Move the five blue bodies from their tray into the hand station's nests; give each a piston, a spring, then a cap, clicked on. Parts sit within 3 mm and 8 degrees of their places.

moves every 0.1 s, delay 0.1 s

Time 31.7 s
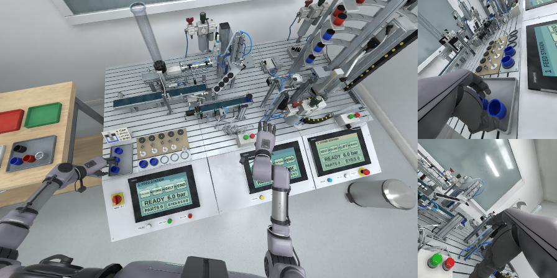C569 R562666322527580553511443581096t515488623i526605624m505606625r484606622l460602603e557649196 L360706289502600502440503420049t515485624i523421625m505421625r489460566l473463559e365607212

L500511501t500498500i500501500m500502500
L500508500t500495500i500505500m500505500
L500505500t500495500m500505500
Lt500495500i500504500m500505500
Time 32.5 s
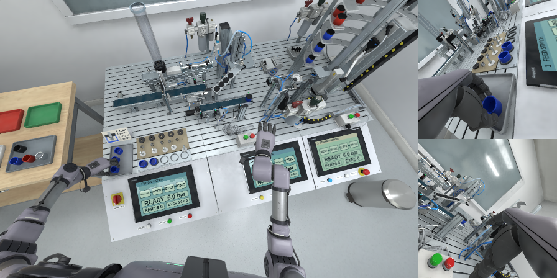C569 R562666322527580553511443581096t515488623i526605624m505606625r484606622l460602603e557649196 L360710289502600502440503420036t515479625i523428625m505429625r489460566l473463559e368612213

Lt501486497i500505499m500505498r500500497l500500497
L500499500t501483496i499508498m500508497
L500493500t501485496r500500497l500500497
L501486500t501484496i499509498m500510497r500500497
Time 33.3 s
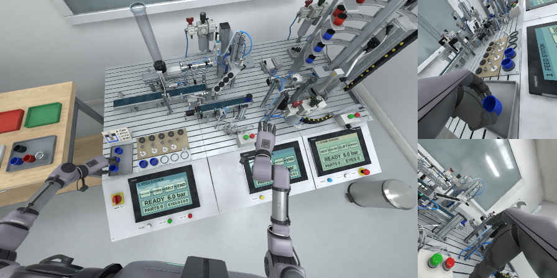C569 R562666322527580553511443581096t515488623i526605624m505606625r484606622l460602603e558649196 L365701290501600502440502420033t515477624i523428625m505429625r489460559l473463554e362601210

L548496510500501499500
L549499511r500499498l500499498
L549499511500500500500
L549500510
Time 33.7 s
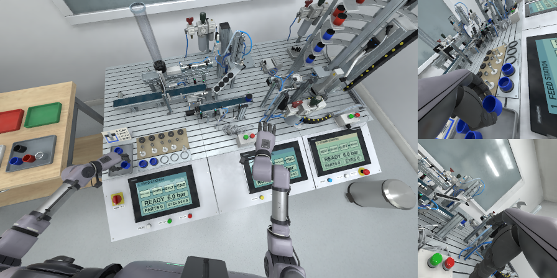C569 R562666322527580553511443581096t515488623i526605624m505606625r484606622l460602603e557649196 L386699294502600502439503421033t515477624i523428625m505430625r488459557l473461552e369613205

L548500510r500498499l500499499
L547500510
L548500511
L548500510
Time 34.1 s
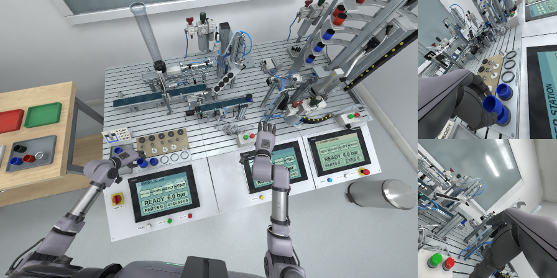C569 R562666322527580553511443581096t515488623i526605624m505606625r484606622l460602603e557649196 L407699299502600502439502421033t515477624i523428625m505430625r488457555l472460551e386631203

L544500509
L538500508
L529501507
L522501505
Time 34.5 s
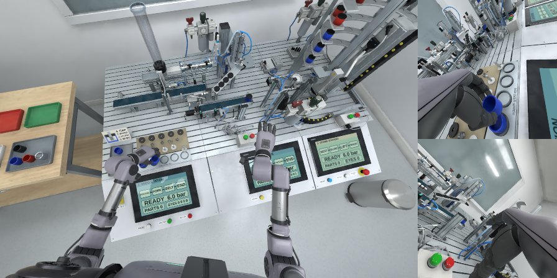C569 R562666322527580553511443581096t515488623i526605624m505606625r484606622l460602603e557649196 L425699302502600502439502421033t515477624i523428625m505430625r488457555l472460551e405642204

L514501503
L508501501
L503501500
L501501500
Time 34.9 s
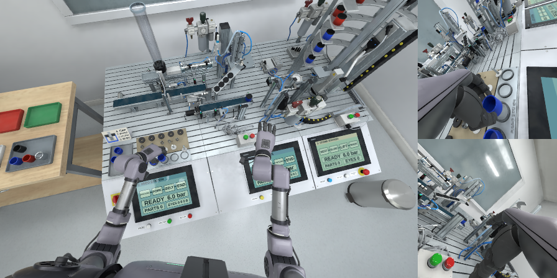C569 R562666322527580553511443581096t515488623i526605624m505606625r484606622l460602603e557649196 L430700303502600502439502421033t515477624i523428625m505430625r488457555l472460551e411644205

hold
hold
hold
L499510501
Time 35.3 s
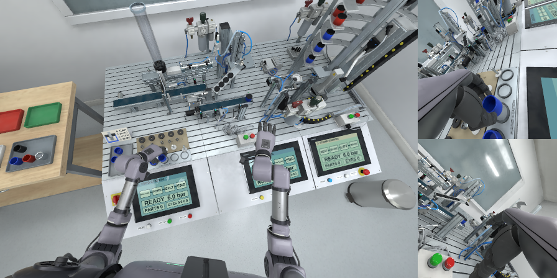C569 R562666322527580553511443581096t515488623i526605624m505606625r484606622l460602603e557649196 L430700303502600502439502421033t515477624i523428625m505430625r488457555l472460551e411644205

L499519501
L500518501
L500512500
L499508500
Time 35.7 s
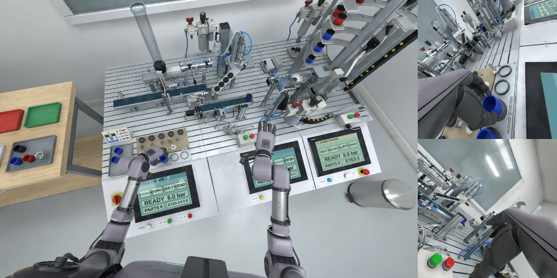C569 R562666322527580553511443581096t515488623i526605624m505606625r484606622l460602603e557649196 L430707304502600502439502421033t515477624i523428625m505430625r488457555l472460551e413645206

L500506500t503484497m500509497
L500505501
L499505501
L500503500
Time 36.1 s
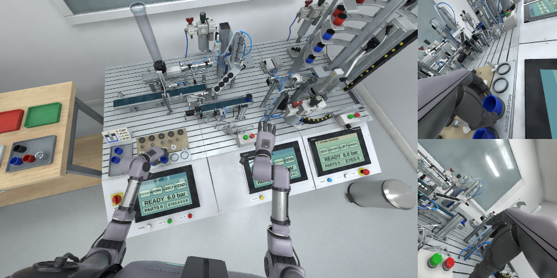C569 R562666322527580553511443581096t515488623i526605624m505606625r484606622l460602603e557649196 L430710304502600502439502421033t516477624i523428625m505430625r488457555l472460551e414646207

L502500498t500488497i499506499m500506498
L501500499t500496500i500502500m500502500
Lt500501500i500499500m500499500
hold
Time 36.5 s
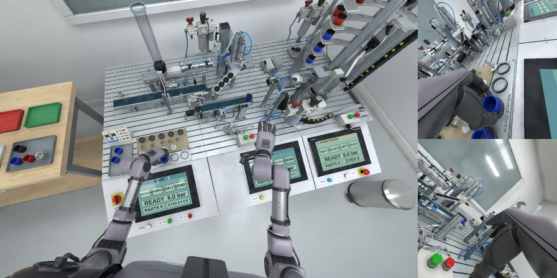C569 R562666322527580553511443581096t515488623i526605624m505606625r484606622l460602603e557649196 L430710304502600502439502421035t516479625i523428625m505429625r488457555l472460551e414646206

Li500499500m500499500
Lt500501500i500499500m500499500
Lt500503500i500497500m500497500
Lt500506500i500495500m500494500r500501503l500501502
Lt500504500m500495500r500501505l501502505
Li500498500r500501505l501502506
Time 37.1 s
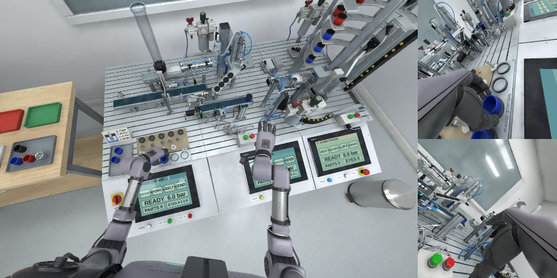C569 R562666322527580553511443581096t515488623i526605624m505606625r484606622l460602603e557649196 L430710304502600502439502421045t516483625i523423625m505424625r488457557l472461552e414646206

L500498500t499501500i500499500m500498500r500501505l500501505
L500491500t499501500r500501505l500500504
L495486501r500502504
L484485503t500501500r500501503
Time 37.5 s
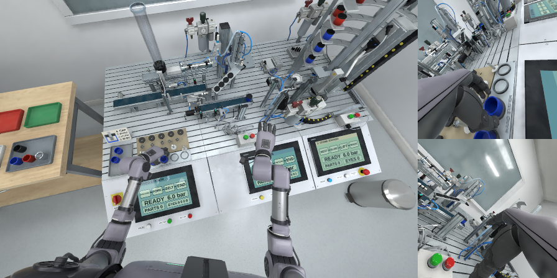C569 R562666322527580553511443581096t515488623i526605624m505606625r484606622l460602603e557649196 L430706304502600502439502421048t515485625i523421625m505421625r489459565l473462559e412645206

L472487505
L461491507
L454496508
L452499509
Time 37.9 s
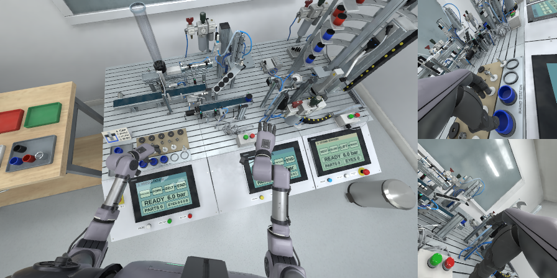C569 R562666322527580553511443581096t515488623i526605624m505606625r484606622l460602603e558649196 L414702307502600502439502421049t515485625i523421625m505421625r489460566l473462559e396638209

L453499509
L453500508
L452500509
L454500509
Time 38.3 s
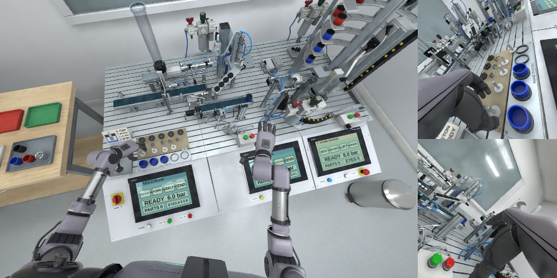C569 R562666322527580553511443581096t515488623i526605624m505606625r484606622l460602603e558649196 L393702311502600502439502421049t515485625i523421625m505421625r489460566l473462559e383629216

L454500509
L454500508
L454500508
L457500508
